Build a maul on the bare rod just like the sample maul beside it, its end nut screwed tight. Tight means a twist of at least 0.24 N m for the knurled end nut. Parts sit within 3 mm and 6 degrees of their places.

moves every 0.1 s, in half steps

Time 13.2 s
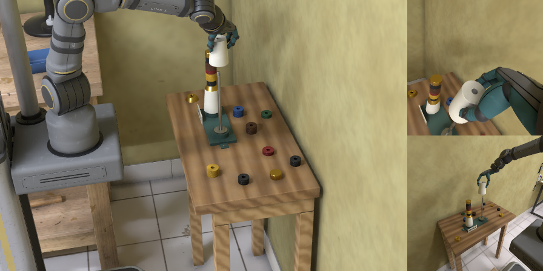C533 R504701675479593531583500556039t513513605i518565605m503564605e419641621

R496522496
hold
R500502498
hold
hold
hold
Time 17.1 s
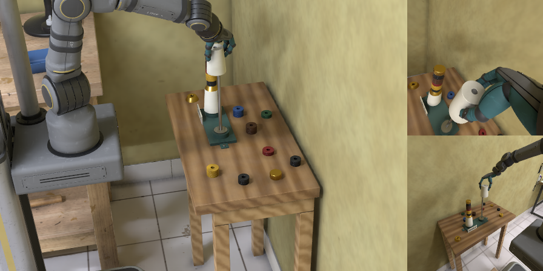C533 R501706672480594527581500559039t512513605i517565606m504565606e417641623

hold
hold
hold
R508500508
R511504515
R511506515
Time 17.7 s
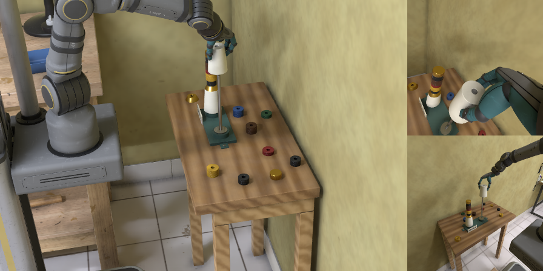C533 R503706674480594527581501559039t512513605i517565606m504565606e419641622

R506506508
R502506502
R500508500
R500510500
R502510500
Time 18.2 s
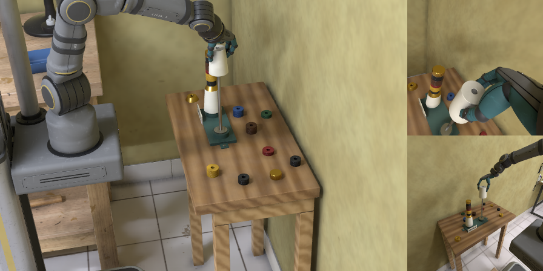C533 R503708675480594527581501559039t512513605i517565606m504565606e421642621

R502506500
Rt504526494i499483496
hold
hold
R500522498
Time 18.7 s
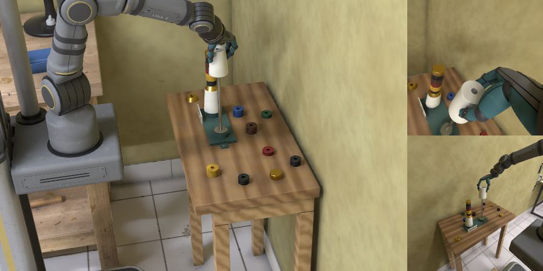C533 R503709675480594527581500559039t513513605i517565606m504565606e421642620

R500546496
R500564496
R500570496
R500576498
R500580500
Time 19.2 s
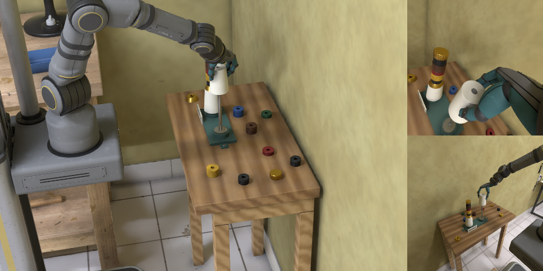C533 R503725674480594527581501559039t513513605i517565606m504565606e427645615

R500582500
R502584500
R502586498
R502590498
R502590498
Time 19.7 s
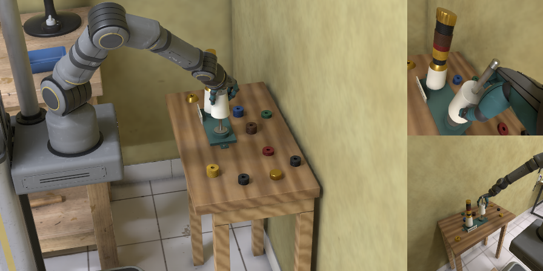C533 R503743674480594527581501559039t513513605i517565606m504564606e439653609

R500586498
R500564498
R498538500
R500516500
hold
